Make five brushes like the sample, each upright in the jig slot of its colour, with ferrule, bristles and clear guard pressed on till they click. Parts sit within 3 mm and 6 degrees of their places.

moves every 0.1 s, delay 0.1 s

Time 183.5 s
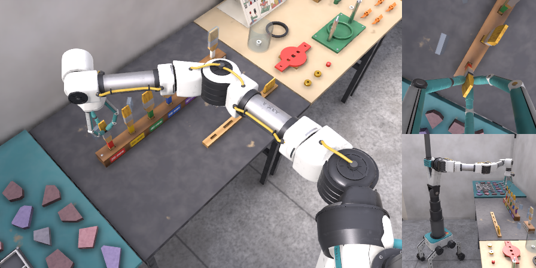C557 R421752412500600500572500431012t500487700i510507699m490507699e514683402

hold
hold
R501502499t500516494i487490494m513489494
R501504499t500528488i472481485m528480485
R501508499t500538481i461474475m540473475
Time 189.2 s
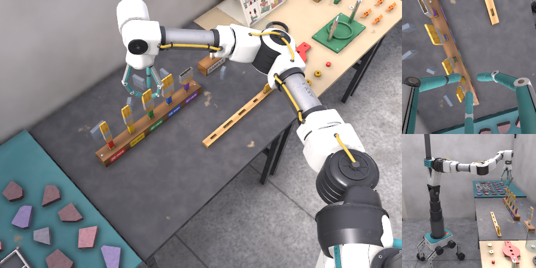C557 R462728433499600501485501401034t500477700i520512700m480512699e552677423

R576498536500539500500
R576499535500539500500
R576499536499539500500
R576498538499538500500
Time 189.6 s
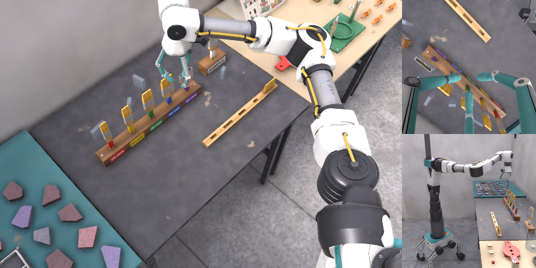C557 R487728446499600501444500417034t500477700i520512700m480512699e575676427

R576497538500538500500e558499495
R576497537500538500500
R576503535500539500500
R576511535500539499500
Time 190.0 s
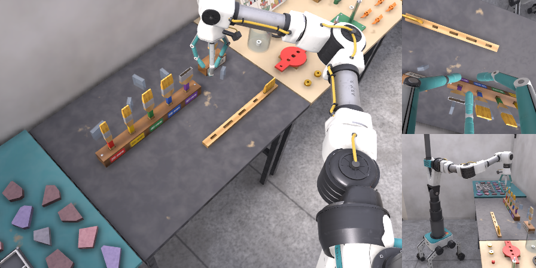C557 R509727457499600501417500444034t500477700i520512700m480512699e596675425

R573522534500539499500
R568532533500538500500e542500485
R564542530500538500500e536502486
R561549526500538500500
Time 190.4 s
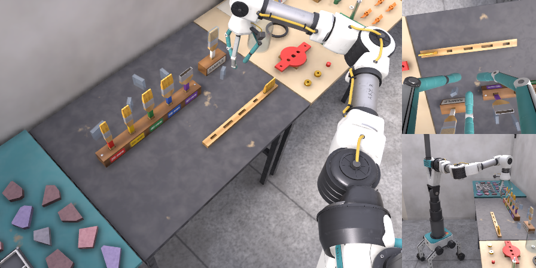C557 R536734470500600501400500490034t500477700i520512700m480512699e613674421

R558554524500539500500
R556555524501539500500
R552555524501538500500e513504493
R549555523501536500500e508509496
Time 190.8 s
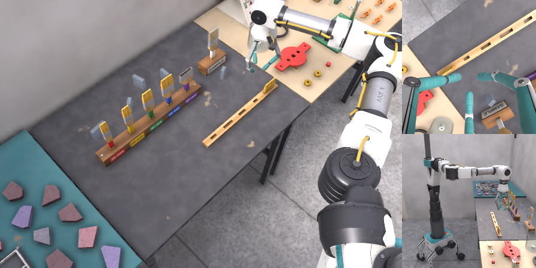C557 R555751479500600500406500534034t500477700i520512700m480512699e623675416

R539552518501530500500
R528546513501523500500
R516533507501514500500
hold
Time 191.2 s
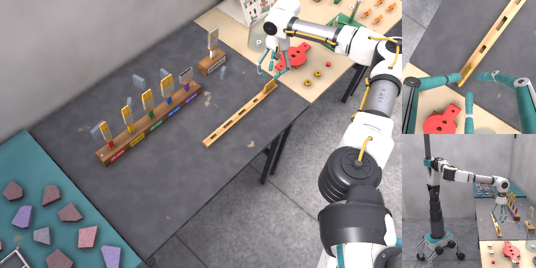C557 R569769486500600500424500565034t500477700i520511700m480512699e626677415

R502506500500503500500
hold
hold
hold
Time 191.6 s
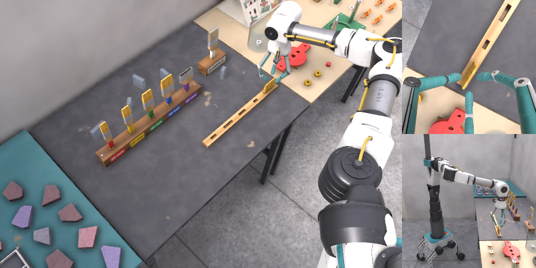C557 R571773487500600501429500570034t500477700i520511700m480512699e625678415

R499509499
R499519500501500500500
R498526500
R498526499
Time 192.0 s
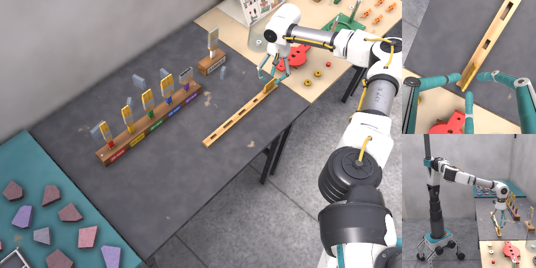C557 R571777487500600501429500570034t500477700i520511700m480512699e624678416

R498521498
R499517498
R500514499
R500511499t500503500i497499500m502498500
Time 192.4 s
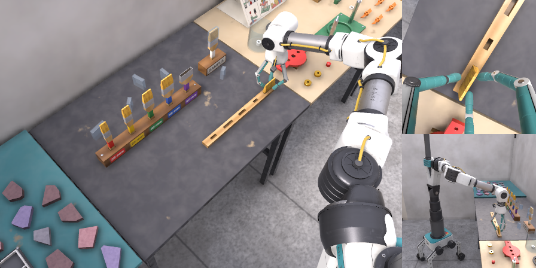C557 R570785487500600501429500570034t500477700i520511700m480512699e622679417

R500506499t500505500i495497500m504497500
Rt500505500
Rt500505500i496497500m504498500
Rt500505500i496497500m504498500
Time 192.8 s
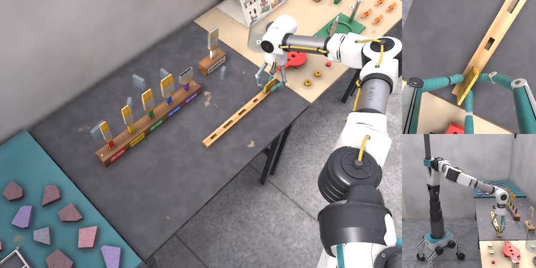C557 R570787487500600501429499570024t500482700i516509700m484509699e621679417

Rt500505500i495498500m504498500
Rt500505500i495498500m504498500
Rt500500499i500500499m504497500
Rt500499500m504497500
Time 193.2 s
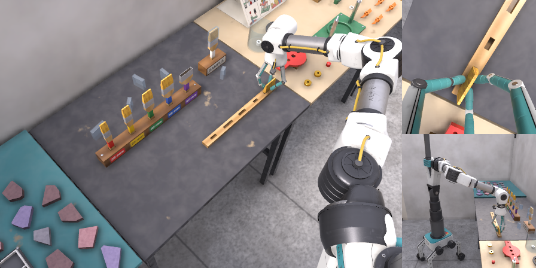C557 R570787487500600501429499570016t500486700i512508700m487508700e621679417

R500498498m505497500
R500496498i501500500m505497499
R500492498m505496499
R500487498m505496499e499502500
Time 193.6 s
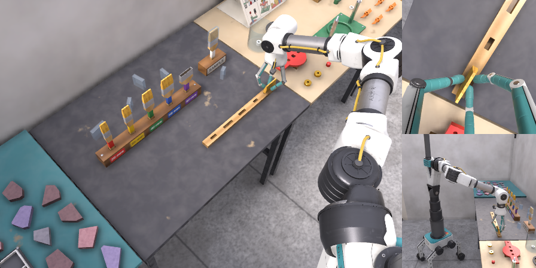C557 R570787487500600501429499570015t500484700i513508699m491506700e621679417

R500479498e501503500
R499471497m505496499
R492464496t500504499i499499500m503497499
R481461495t500508497i493496498m507495496
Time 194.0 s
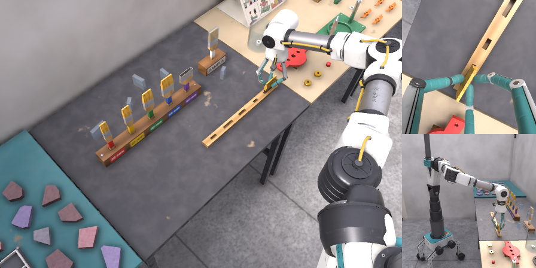C557 R570780487500600501429499570014t500483700i513508699m494505700e623679416

R462460494499500499500
R446461493t500508497m507494496
R433464492t500507498i498498499e457500519
R427468492499500499500e450504520
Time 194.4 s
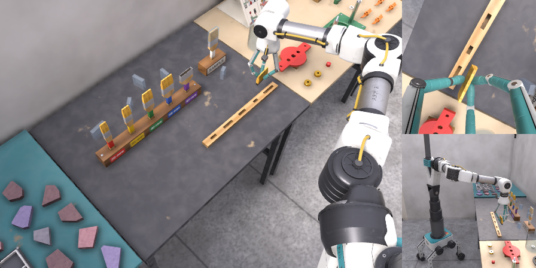C557 R558768486501600501429500570009t500486699i509506698m496506699e620677418

R425471492m505492497
R424472492
R424473491499500500500
R424472490
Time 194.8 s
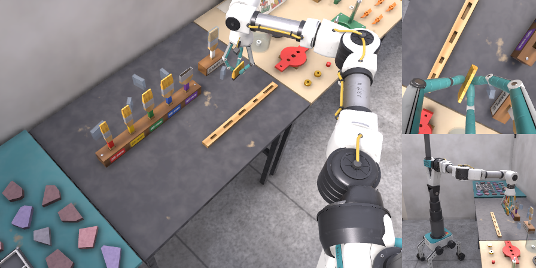C557 R533758483502600500429501570009t500486699i509506698m496506699e605678423

R423472490499500500500
R424471490
R427474490499500499500m504491498
R431478491
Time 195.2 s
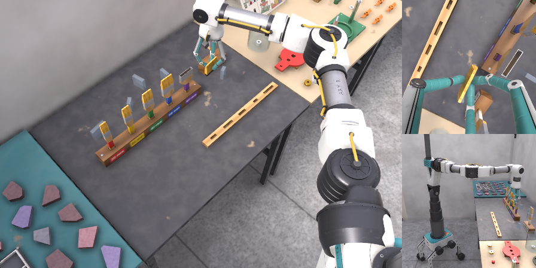C557 R508750481502600498429502570008t500486699i509506698m496506699e584677427

R443489492
R456500494e448498494
R475504496
hold
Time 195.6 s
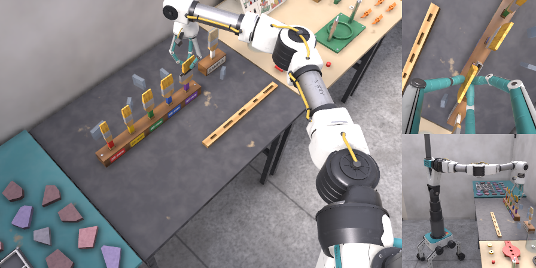C557 R491747479503600497429504570008t500485699i509506698m496505699e564677426

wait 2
R501499498
hold
Ri500498499
R502498499
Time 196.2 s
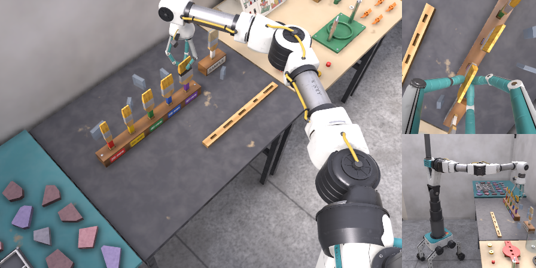C557 R487748478503600498429503570008t500485699i509506698m496505699e560677425

R503499502498502501500
R505499505497504502500
R505500505497504502500
R503500502498503501500
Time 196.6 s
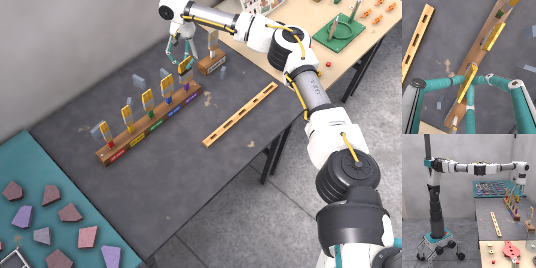C557 R487748479502600497429504571009t500485699i509505698m496505699e560677425

R502500499
R501501498
R501503498
R501505498
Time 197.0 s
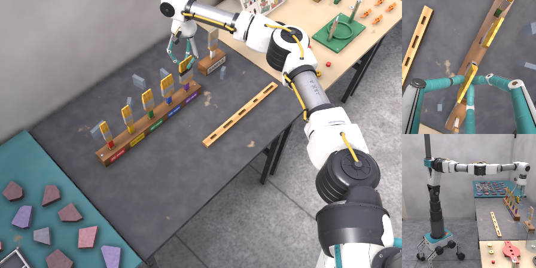C557 R488749480501600494432505573009t500485699i509505698m496505699e559677425

R501505498
R501505498
hold
hold
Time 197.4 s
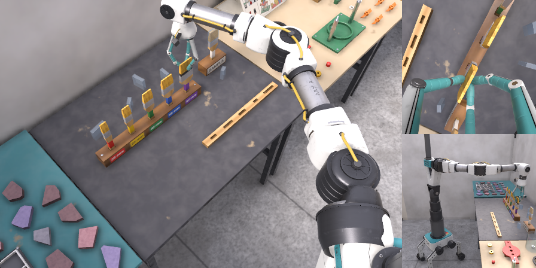C557 R488751480501600494432505573009t500485699i509505698m496505699e559677425

Ri500498501m504491497
R501500498
hold
hold
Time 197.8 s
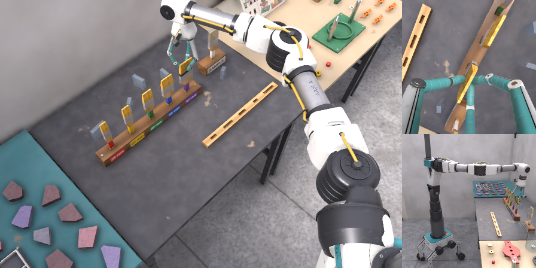C557 R488751480501600494432505573008t500485699i509505698m496505699e559677425

R502501497502500502500t500516495i489491495m514484492
R503502496503500503500t500528488i474482485m528476482
R504507496t500539481i462476476m540470471
R504511497t500539481i464477477m539470471
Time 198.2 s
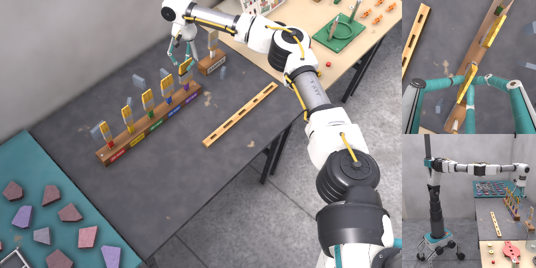C557 R488752480500600495432504573006t500486699i508504698m497505699e561678425

R502515498m538469471
R501517499t500536483i465475477m537467471
R502516499
hold
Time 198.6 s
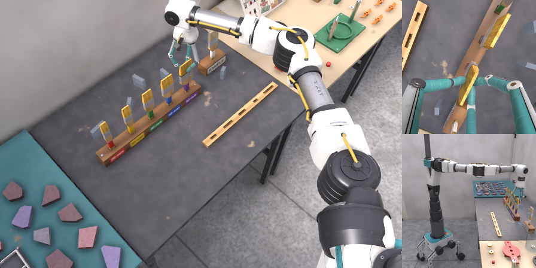C557 R488754480498600497432501573004t500488698i506505697m499506698e563678426

Ri462477476m539472472
R501509499
R502503499
R502496500
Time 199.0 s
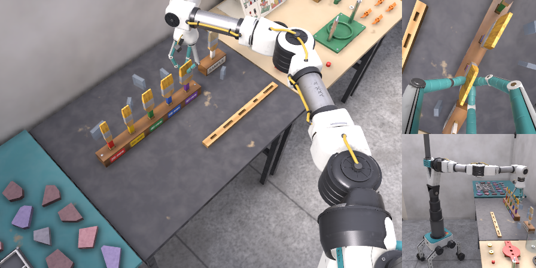C557 R488755480498600497432500573004t500488697i506505697m499506698e562679425

R502492499
R502489498
hold
R502491497
